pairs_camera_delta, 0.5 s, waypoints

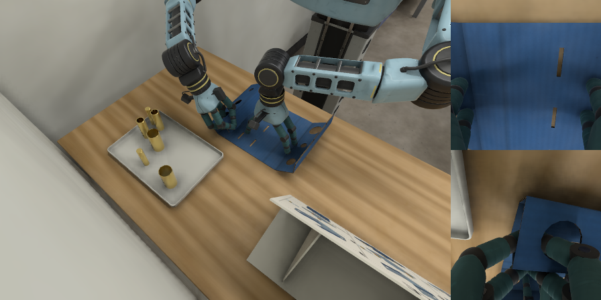R 5 -70 708, 49 65 58, 42 -76 50, 0, tips 19 -2 128, 19 7 130, -19 6 130, -19 -3 130. L 131 -41 715, 12 62 77, -76 -44 47, 112, tips 19 68 130, 19 -66 131, -19 -66 131, -19 68 130. Base. Camera 594, -3 -56 -83

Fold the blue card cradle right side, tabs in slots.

R: position x=-4 y=-1 z=+1 rotation rx=+0.4 ry=-0.3 rz=+0.1 thumb thumb_x=+0 thumb_y=+23 thumb_z=-17 index index_x=+0 index_y=-38 index_z=-31 middle middle_x=+0 middle_y=-39 middle_z=-33 ring ring_x=+0 ring_y=+39 ring_z=-36 | L: position x=+9 y=+12 z=+9 rotation rx=-2.6 ry=+3.2 rz=-1.9 grip=-7 thumb thumb_x=-1 thumb_y=-10 thumb_z=+3 index index_x=+0 index_y=-1 index_z=+0 middle middle_x=+0 middle_y=+0 middle_z=+0 ring ring_x=+0 ring_y=-16 ring_z=+5 | base forward=+0 left=+0 turn_left=+0.0
